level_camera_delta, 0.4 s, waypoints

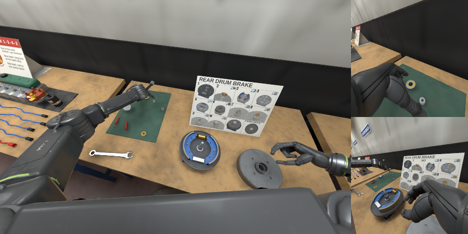R 361 422 126, -76 64 -9, -12 0 99, 19, tips 12 23 104, 20 55 105, 6 55 105, -8 33 56, -18 33 50. L -178 541 573, 36 84 40, 74 0 -67, 60, tips 13 11 103, 13 -87 104, 5 -37 63, -8 -34 56, -18 -33 50. Base. Head -3 54. Camera 643, 0 81 58, 100 0 0

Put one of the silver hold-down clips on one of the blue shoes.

R500500500500500500501t500499500i500500500r500500500l500500500 L500538499500500500480t500487501i500513501m500500500r500500500l500500500 B500500500
